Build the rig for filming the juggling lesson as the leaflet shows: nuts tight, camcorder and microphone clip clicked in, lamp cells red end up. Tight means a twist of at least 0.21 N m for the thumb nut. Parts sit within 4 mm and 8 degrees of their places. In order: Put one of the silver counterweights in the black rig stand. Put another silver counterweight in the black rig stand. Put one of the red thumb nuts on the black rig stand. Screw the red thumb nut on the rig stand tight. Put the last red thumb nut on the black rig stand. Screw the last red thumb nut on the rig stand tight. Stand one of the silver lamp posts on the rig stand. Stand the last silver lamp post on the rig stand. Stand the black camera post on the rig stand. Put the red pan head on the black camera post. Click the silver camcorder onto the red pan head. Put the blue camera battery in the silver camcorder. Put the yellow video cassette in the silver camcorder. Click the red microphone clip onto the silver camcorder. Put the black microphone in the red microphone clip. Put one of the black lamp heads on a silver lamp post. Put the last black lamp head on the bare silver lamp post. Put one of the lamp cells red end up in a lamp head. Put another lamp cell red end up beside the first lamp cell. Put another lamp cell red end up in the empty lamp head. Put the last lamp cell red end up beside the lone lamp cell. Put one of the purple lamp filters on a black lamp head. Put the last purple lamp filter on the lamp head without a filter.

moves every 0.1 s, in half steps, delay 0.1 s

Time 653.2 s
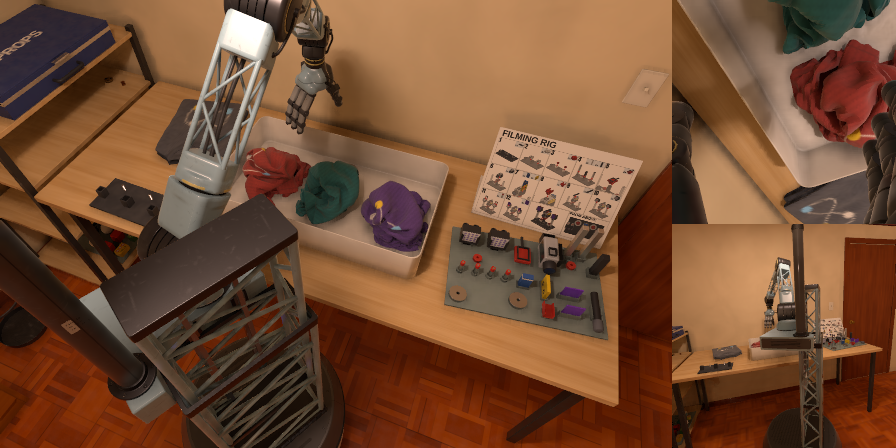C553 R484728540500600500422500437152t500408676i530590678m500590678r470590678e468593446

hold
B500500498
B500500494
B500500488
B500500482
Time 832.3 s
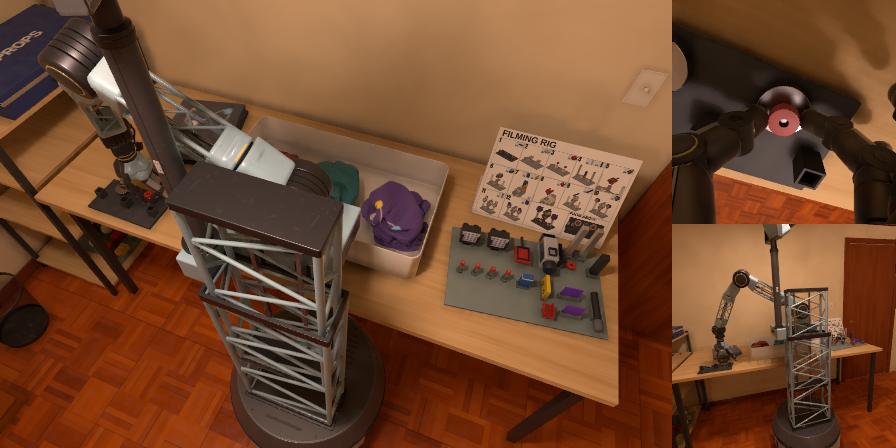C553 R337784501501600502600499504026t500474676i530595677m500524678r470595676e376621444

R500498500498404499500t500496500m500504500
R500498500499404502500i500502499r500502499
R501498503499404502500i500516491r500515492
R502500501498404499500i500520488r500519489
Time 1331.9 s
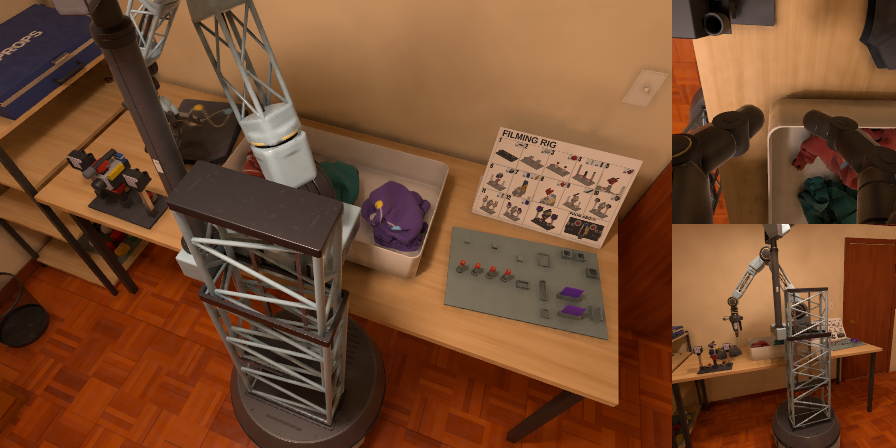C553 R377729501501600503539497592032t500471675i530625657m500526677r470624657e440575456

R654498582t500498500i500503497m500503501
R655504579501498498500t500497501i500503497r500502498
R660510570i500503497
R663506558i500503497r500501499
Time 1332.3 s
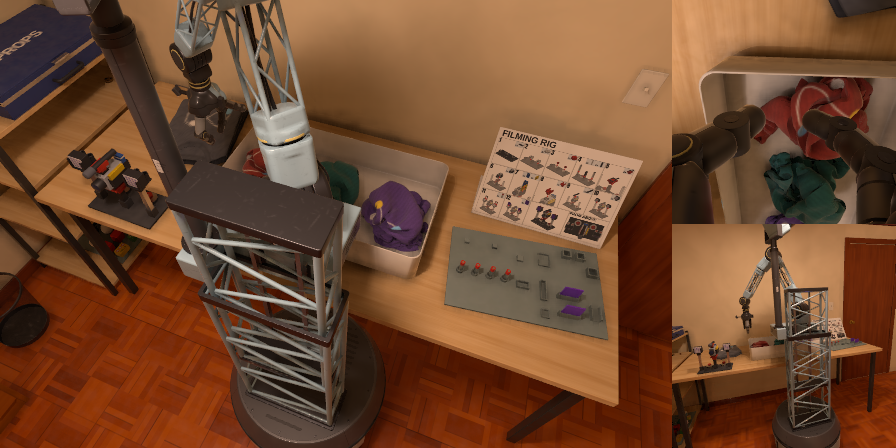C553 R410729517500600503538497593032t500471675i530619662m500527678r470623658e456572458

R663502545501500498500i500503497r500504497
R663498536501498498500e552490489
R662500528r500501498
R661498520501498498500i500505496
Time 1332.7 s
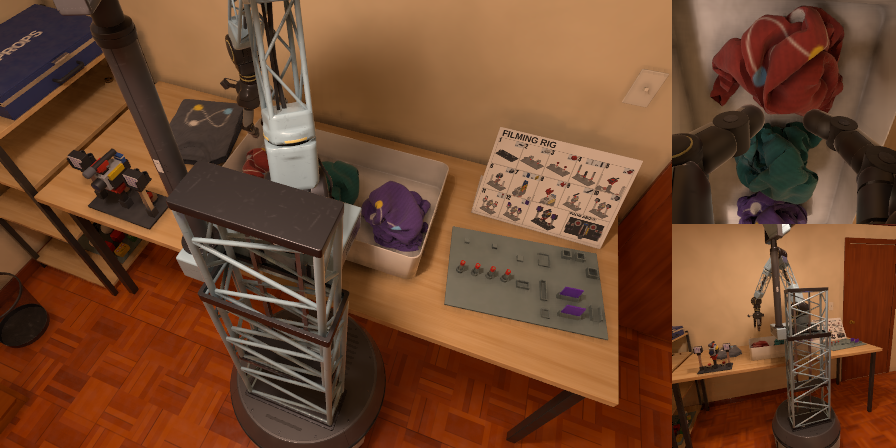C553 R443730526500600503537497593033t500471676i530616665m500527678r470625657e468570458

R662500509i500506495
R662498495r500501500
R660496486501500498500i500505496r500500501
R657496478501498498500i500505496r500500501
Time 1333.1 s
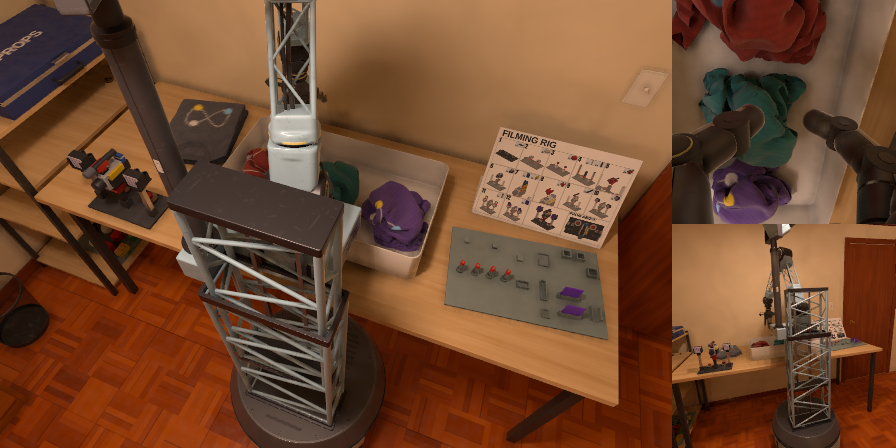C553 R476730527500600504536497593033t500471676i530618663m500527678r470626656e480569455

R652498469i500505496
R648502460i500504496
R643504451501500498500r500501499
R641502446i500503497
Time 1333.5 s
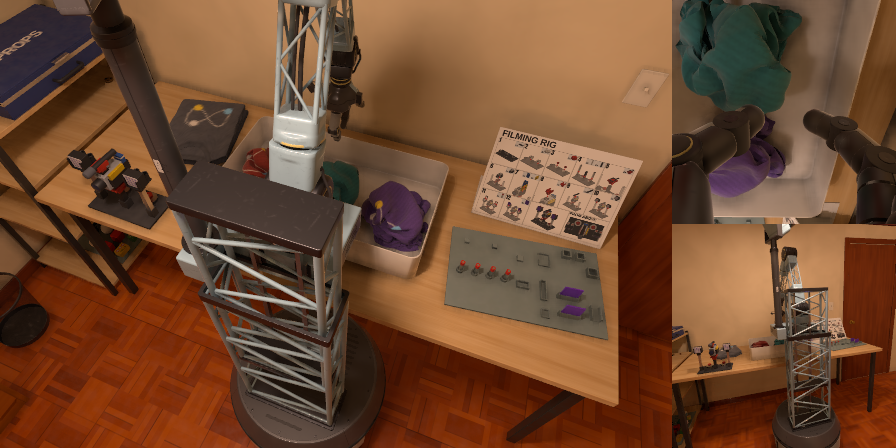C553 R507729520500600504535496594033t500471676i530622659m500527678r470623658e491568450

R639498440501498498500i500503497
R638498438
R638500433
R638504429499500497500
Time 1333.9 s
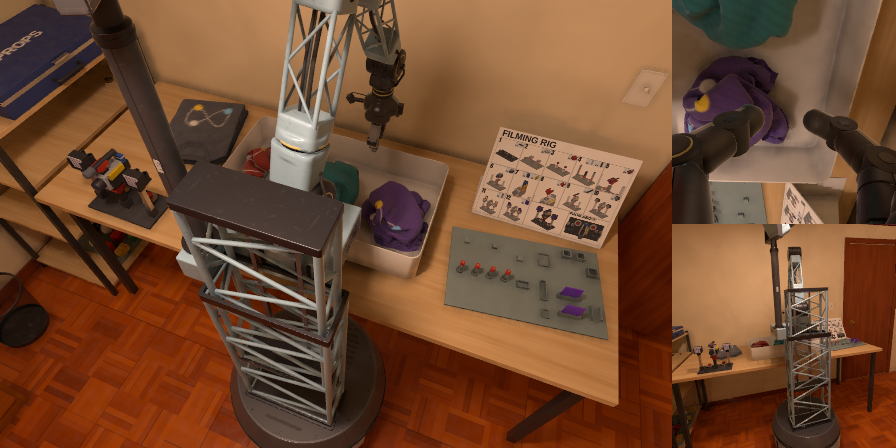C553 R536729508500600505534495594033t500471676i530621661m500527678r470623658e500567445

R635502422499498497500i500503497
R630498414
R626494407
R622494399i500503497
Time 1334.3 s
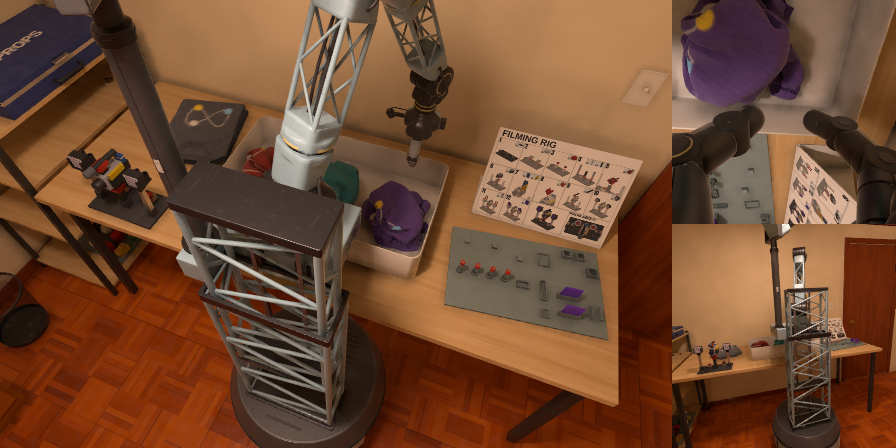C553 R563729491500600505533495594033t500471676i530619662m500527678r470623658e511568440

R614496391499498497500
R603498378i500503497
R590500368501498498500i500503497
R568506357i500503497
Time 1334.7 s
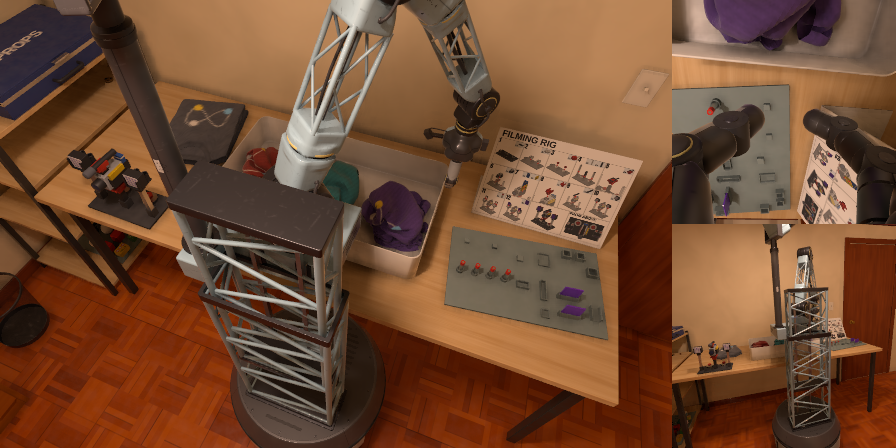C553 R586729468501600505532495595033t500471676i530617663m500527678r470623658e519569433

R550512349
R536540355498500499500i500505496
R531578371
R523610411i500506495
